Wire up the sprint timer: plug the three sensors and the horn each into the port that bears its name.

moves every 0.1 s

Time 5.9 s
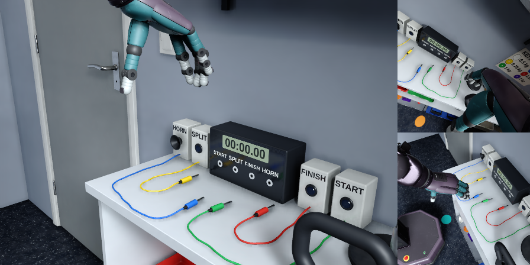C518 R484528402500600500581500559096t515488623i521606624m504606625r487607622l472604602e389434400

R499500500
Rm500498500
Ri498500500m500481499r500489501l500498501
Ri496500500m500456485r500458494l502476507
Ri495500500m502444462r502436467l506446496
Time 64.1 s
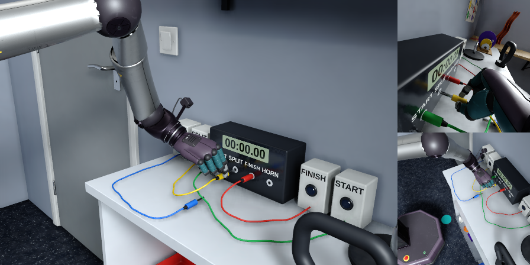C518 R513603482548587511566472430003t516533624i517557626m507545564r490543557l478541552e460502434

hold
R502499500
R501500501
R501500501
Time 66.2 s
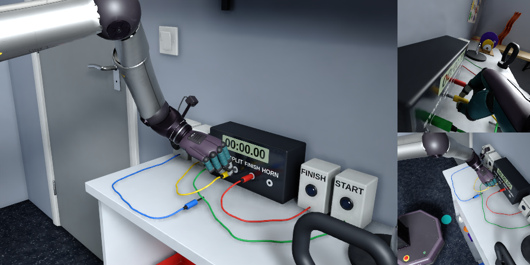C518 R516602485548587510566472430002t514534624i516557626m507545563r490543556l478541552e460504436

R503500504t506517494i503483493l500501499
Rt506518494
Rt505518494i502483493
hold
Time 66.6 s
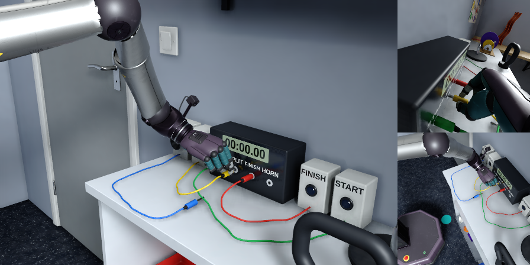C518 R517602486548587510566472430002t515534624i516557626m507545563r490543556l478542551e460504437

hold
R501499502t506527489i505475489l501499501
R502499502t508534484i507468483
R503500503t508534483
Rt508534483i507467482
R503500504l500501500
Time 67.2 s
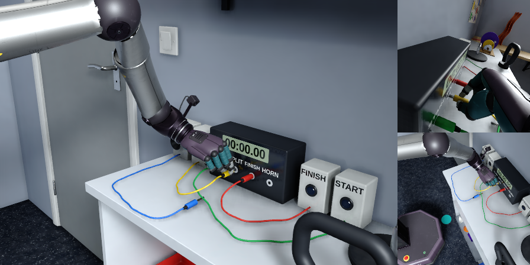C518 R517602486547587510566472430000t514536624i516557626m507545563r490543556l478541551e460504437

R504500504
R505500505
hold
R505500505
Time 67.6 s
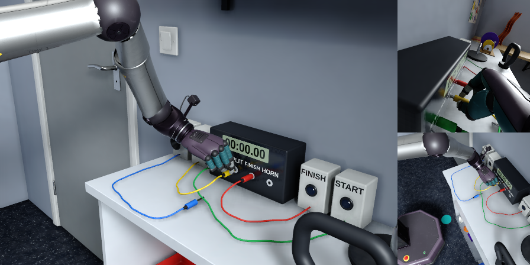C518 R517602486547587510566472430000t514536624i516557626m507545563r490543556l478542551e460505437

R506500505
R506501506
R507501506t505532484i507465480
R506501505
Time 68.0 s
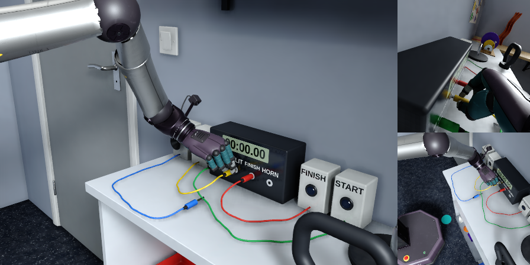C518 R518602487548587510566472430000t514536624i516557626m507545563r490543556l478542551e460505438

R506501505
R506501505
R506501505
hold
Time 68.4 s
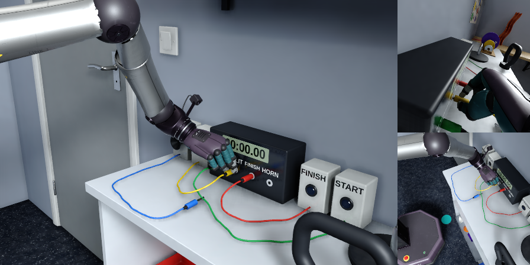C518 R519602488548587510566472430000t513536624i516556626m507545563r490543556l478542551e460505438

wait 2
Rt507534483
R505500503i508464479
Rt508535482
hold
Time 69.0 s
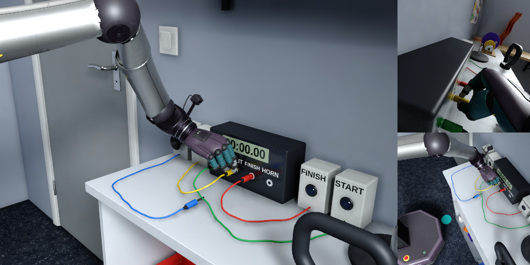C518 R519602488547587510566472430000t513536624i516556626m507545563r490543556l478542551e460506438

R505500504
hold
hold
R505501504
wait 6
R504500503
R503500503
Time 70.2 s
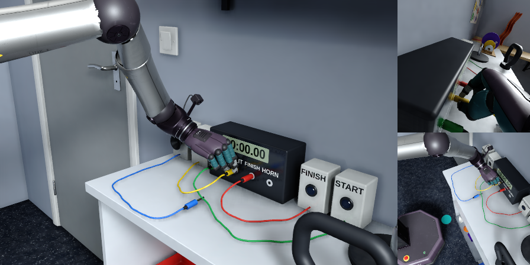C518 R519602488547587510566472430000t513536624i516556626m507545563r490543556l478542551e460506439

R502500502
R501500501
R500500500
R499501500t506535482i508463478
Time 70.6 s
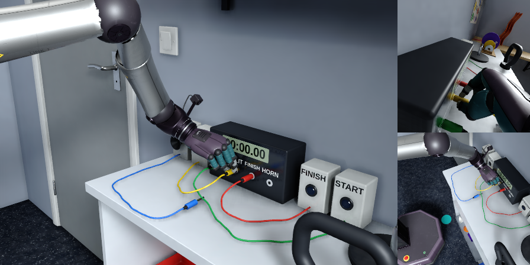C518 R519602488548587510566472430000t514536624i516556626m507545563r490543556l478542551e460505438

R499501499
R499501499
R498501498
hold
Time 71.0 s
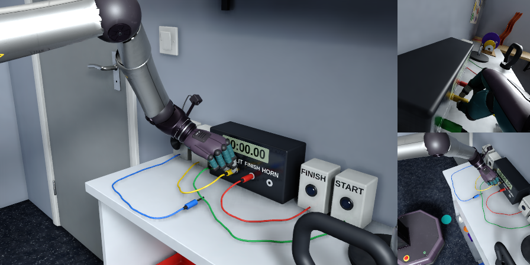C518 R519602488548587511566472430000t514536624i516556626m507545563r490543556l478542551e460505438

hold
hold
hold
R498500498
hold
R498500497
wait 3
R498500498t501519493i503480492
R499500499t499500500i500500501
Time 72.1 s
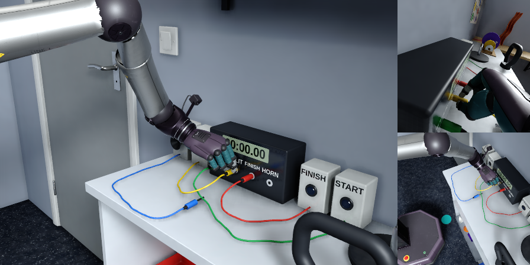C518 R519602488548587511566472430000t515535624i518556626m507545563r490543556l478542551e460505438

Rt500498500i498502500
Rt498496500i493504499
R500501500t499491499i498510498m500499503r500499502l500499501
Rt500488500i498514498m500499505r500500504l501498505
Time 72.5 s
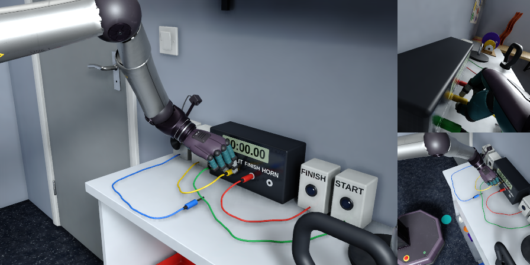C518 R519602488548587511566473430007t515530624i516560626m507545563r490543556l478542551e460505438

Rt500493500i498511499m500499504r500499504l500499503
Ri498504500m500499507r500497504l501498505
Ri500499501m500500506r500498504l500499504
R499498499t500501500m500500503r500499504
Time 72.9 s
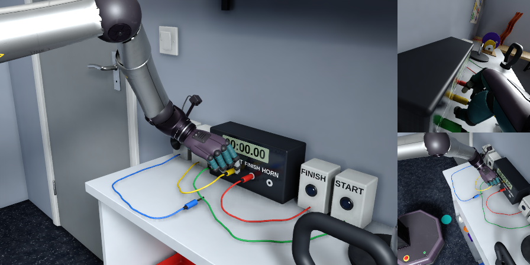C518 R519602488548587511566473430019t515523624i515571625m507543571r490540562l479539557e460505438

R497494499m500500502r500501503
R495488499m500500502r500500502l501500501
R492482498r500500502l501500501
R489480496
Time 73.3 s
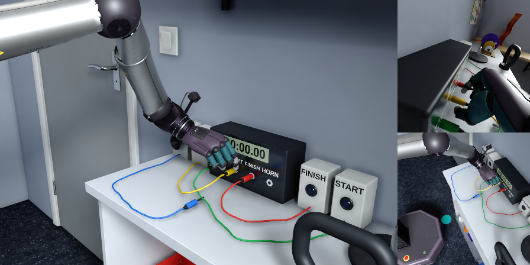C518 R518599488548587511566472430018t515524624i515569626m507543574r490540565l479539559e459502437

R487485493501499502500
R486492489503499503500
R486497485504498504500
R486498481504498504500e503489476
